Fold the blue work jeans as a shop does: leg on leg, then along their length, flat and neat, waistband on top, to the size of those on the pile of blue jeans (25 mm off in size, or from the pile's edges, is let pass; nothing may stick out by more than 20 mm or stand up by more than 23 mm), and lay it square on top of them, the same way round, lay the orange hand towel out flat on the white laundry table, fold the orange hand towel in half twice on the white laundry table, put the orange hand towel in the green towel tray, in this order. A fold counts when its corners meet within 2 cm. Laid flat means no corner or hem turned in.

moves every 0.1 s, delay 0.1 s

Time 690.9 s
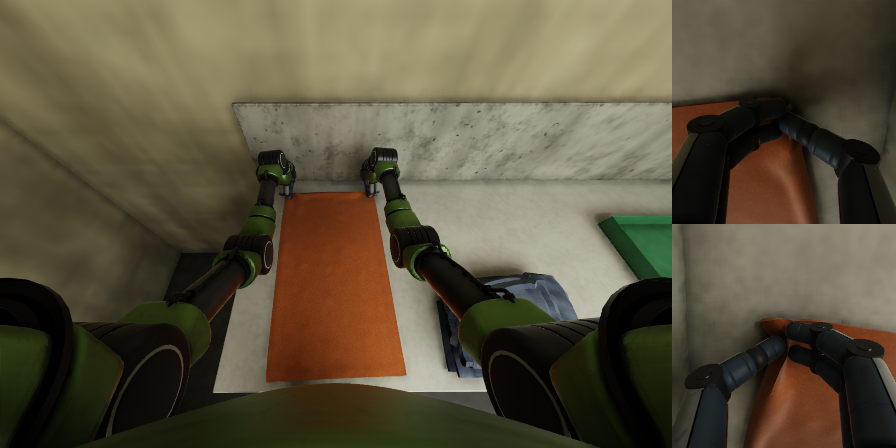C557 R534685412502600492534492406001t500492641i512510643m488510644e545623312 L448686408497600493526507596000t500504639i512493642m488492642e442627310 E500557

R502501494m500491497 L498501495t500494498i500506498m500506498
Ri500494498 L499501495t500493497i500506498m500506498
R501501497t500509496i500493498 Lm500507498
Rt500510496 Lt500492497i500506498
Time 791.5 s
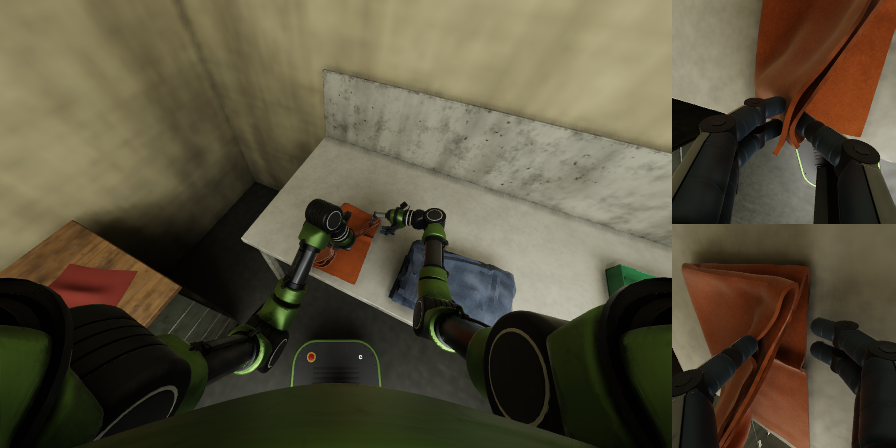C557 R542698377452584525577554466047t500468646i512531647m488531647e559648274 L494673341483594529589527465003t500513646i512494648m488494647e450651263 E500557

R484498502
R483498502
R483498502
R483498502
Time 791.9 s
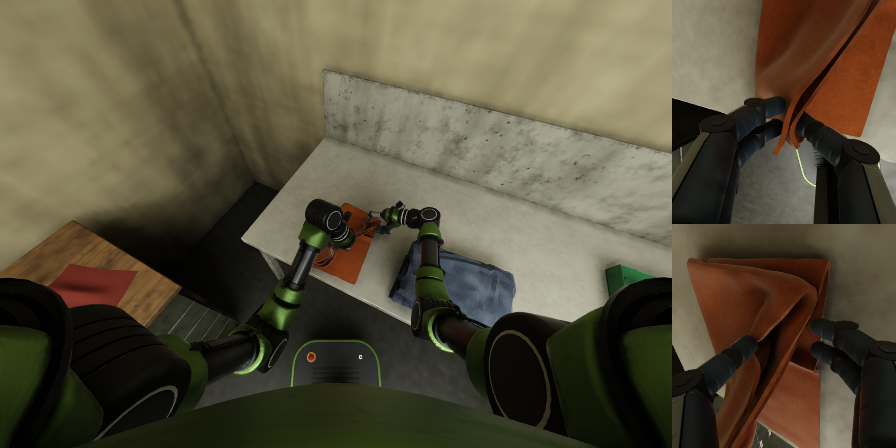C557 R537698378452584525577554466047t500468646i512531647m488531647e558648274 L494673341483594529589527465003t500513646i512494648m488494647e451651263 E500557

R484498503
R484498505
R485498506
R485498507
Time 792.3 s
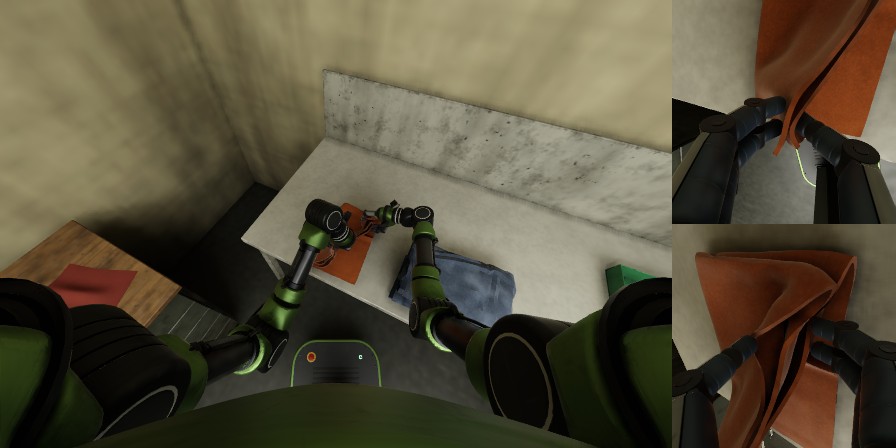C557 R532698380452584525577554466047t500468646i512531647m488531647e556648274 L494673341483594529589527465003t500513646i512494648m488494647e451651263 E500557

R485498507
R485498507
R489497508
R492496509
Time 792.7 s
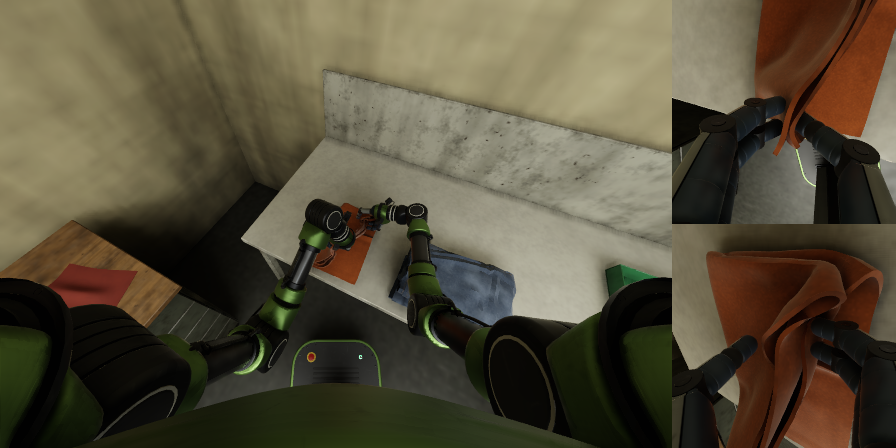C557 R527697382452584525577554466047t500468646i512531647m488531647e555647276 L494673341483594529590527465003t500513646i512494648m488494647e451651263 E500557

R498494511
R502494512
R505494512
R505494511
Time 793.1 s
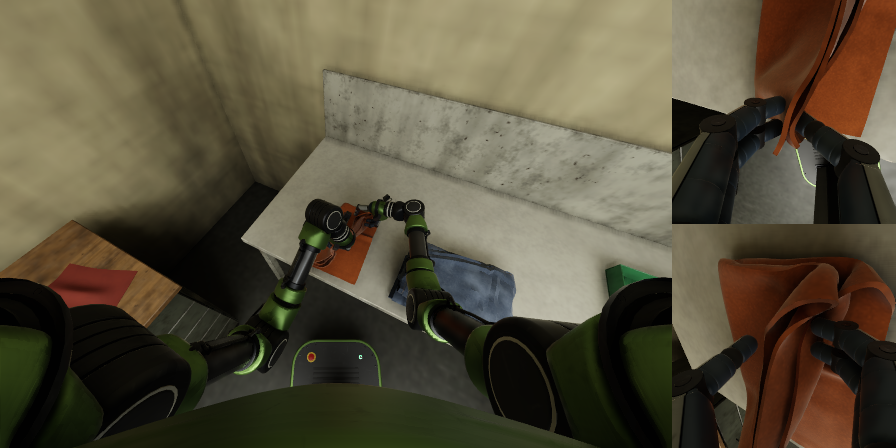C557 R526696386452584525577554466047t500468646i512531647m488531647e555646280 L494673341483594529590527465003t500513646i512494648m488494647e451651263 E500557

R504495508
R502496505
R501497503
hold
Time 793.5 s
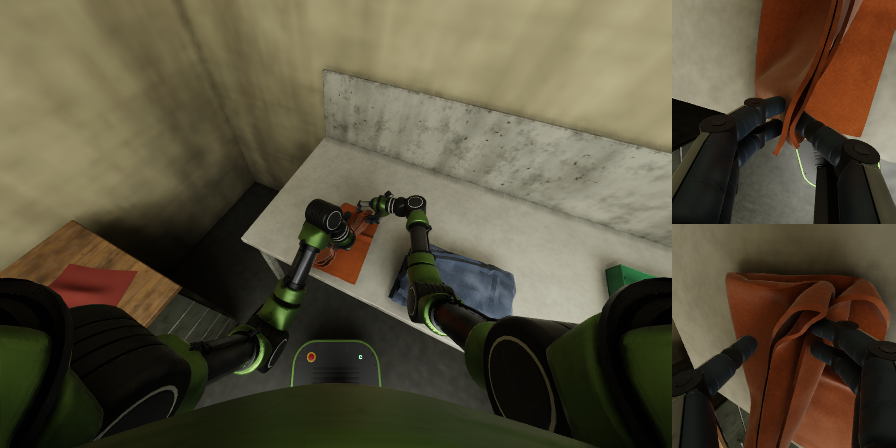C557 R528695389452584525577554466047t500468646i512531647m488531647e556645283 L494673341483594529590527465003t500513646i512494648m488494647e450651263 E500557

R500499500
hold
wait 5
L500501499
R500500499 L501503498500500501500
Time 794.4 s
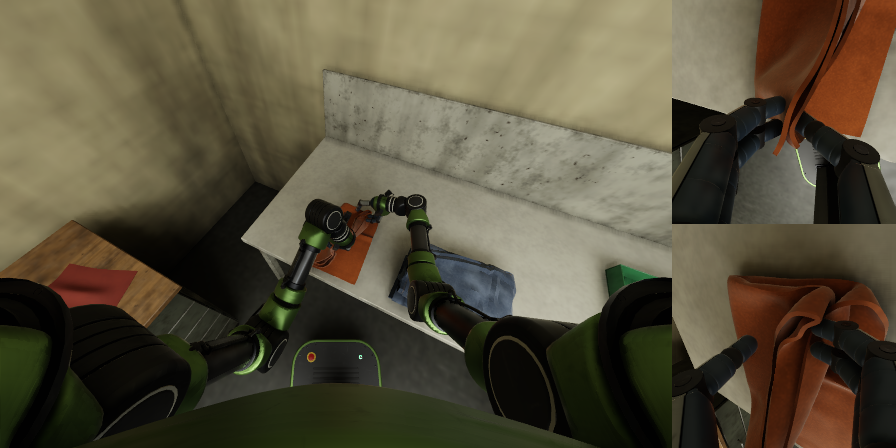C557 R528694390452584526577554466047t500468646i512531647m488531647e556644284 L494673341483594529590527465003t500513646i512494648m488494647e451651263 E500557

R501501500 L503505496499500502500
R503502500 L505507495499500503500
R504502501 L507510494499500503500
R505503501 L509513494499500504500
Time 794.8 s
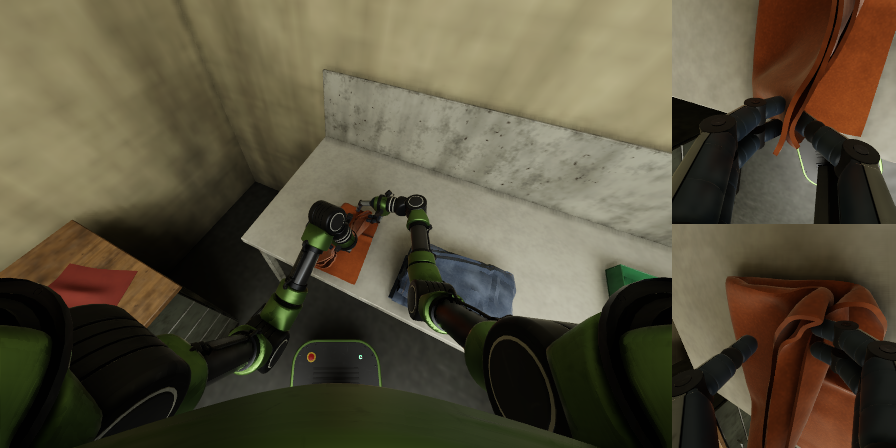C557 R529695390452584525577554466047t500468646i512531647m488531647e556644284 L495675340481594528589529464003t500513646i512494648m488494647e451651263 E500557

R505503501 L510514493499500504500
R505503501500501500500 L510514493499500505500
R505503501 L510515492499500505500
R505503501 L510515492499500504500
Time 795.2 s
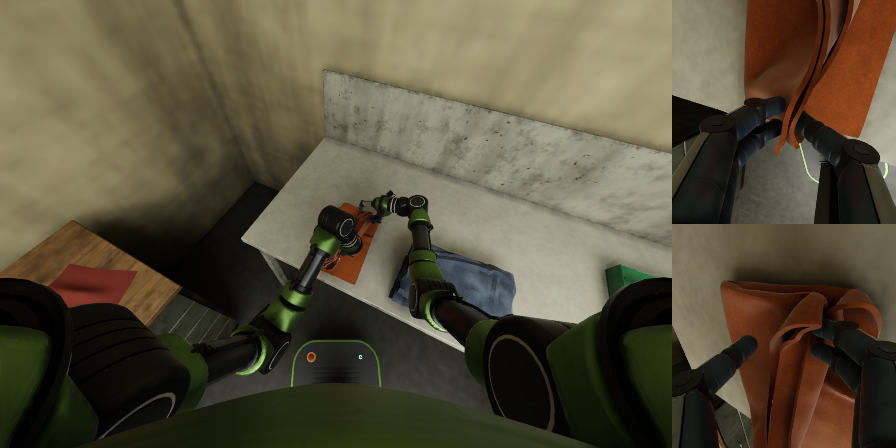C557 R530696390452584526577554466047t500468646i512531647m488531647e557644285 L498679339476593527587533464003t500513646i512493648m488493648e452651263 E500557

R505503501 L510515491499500504500
R505502501 L510514491500500503500
R505502502 L510514491500500504500
R505502502 L510514492500499504500
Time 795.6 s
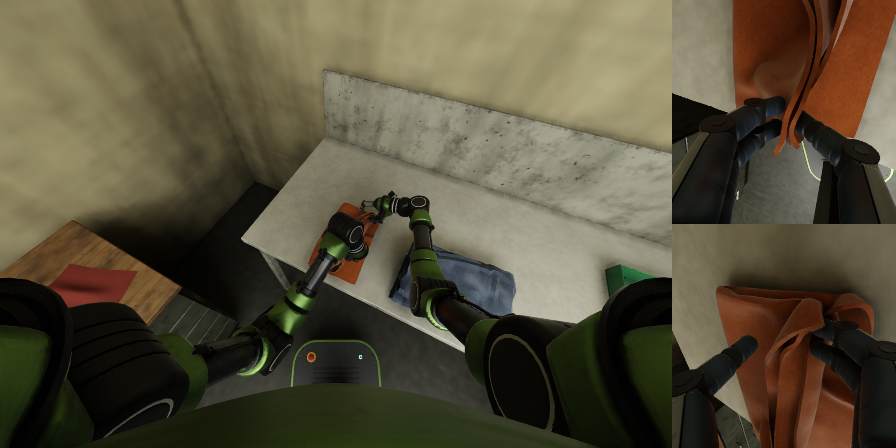C557 R532698391452584526577554465047t500468646i512531647m488531647e558643286 L501684336472592526586537464003t500513646i512493648m488493648e453651262 E500557

R504503501 L510514492500500504500
R504503501 L510514492500500503500
R505502502 L510514491500500503500
R505502502 L510514492500500503500
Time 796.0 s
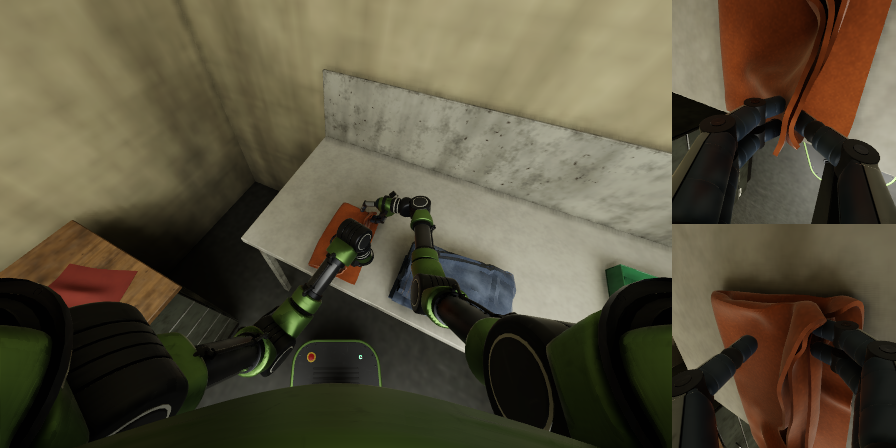C557 R534699392452584526577554465047t500468646i512531647m488531647e558642287 L505689334467591526584541464003t500513646i512493648m488493648e455651262 E500557

R505502503 L510514492500500504500
R504502503 L511514492500500503500
R504501503 L511514492500500503500
R505501503 L510514491500500503500
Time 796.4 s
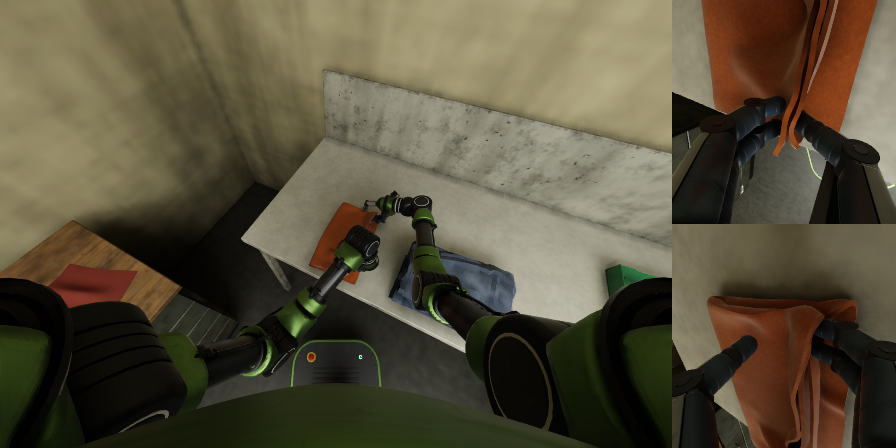C557 R535700393452584526577554465047t500468646i512531647m488531647e559641289 L508694331464589526582544464003t500513646i512493648m488493648e456651262 E500557

R505501503 L510514492500500503500
R505502503 L510514491500500503500
R503501503 L509513492500500503500
R502501502 L508511493
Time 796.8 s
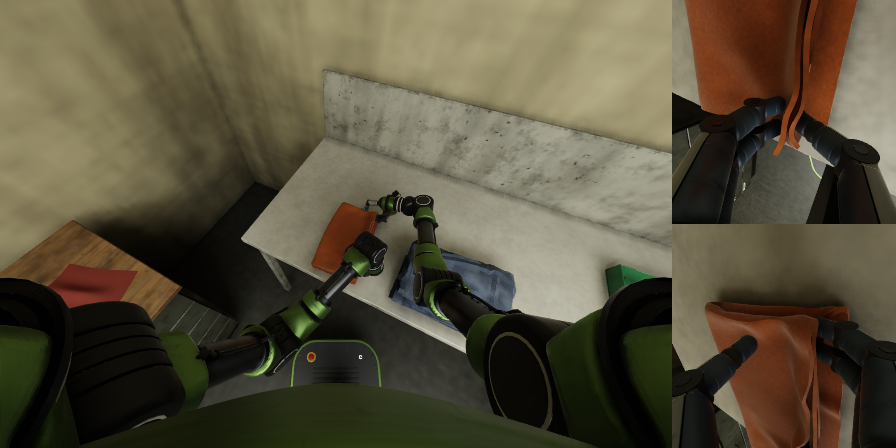C557 R537700394452584526577554465047t500468646i512531647m488531647e560640291 L511698329460588526581547464003t500513646i512493648m488493648e458650262 E500557

R501501501 L506508495500500502500
R501500501i500499500 L504506496
hold
hold
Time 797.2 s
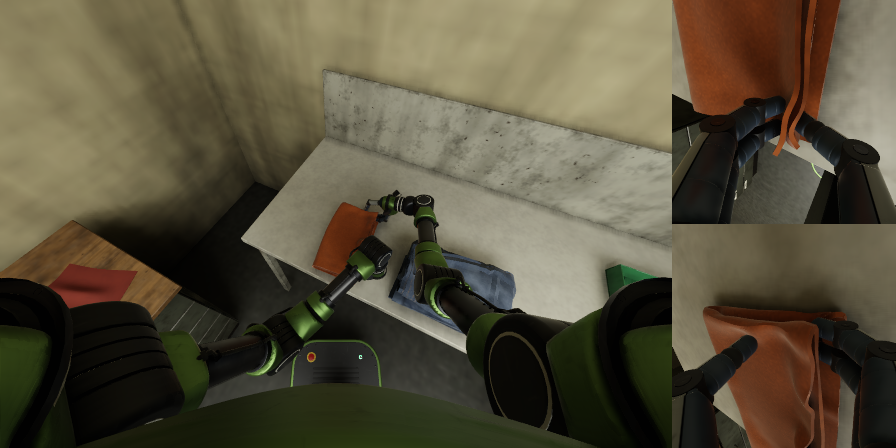C557 R538701395452584526577554465046t500468646i512531647m488531647e561639293 L513701327458587526580549465003t500513646i512493648m488493648e460650262 E500557

hold
Ri500501500
Rm500500499
hold
L499500498
L499502498
L500503498501500501500
L500504498
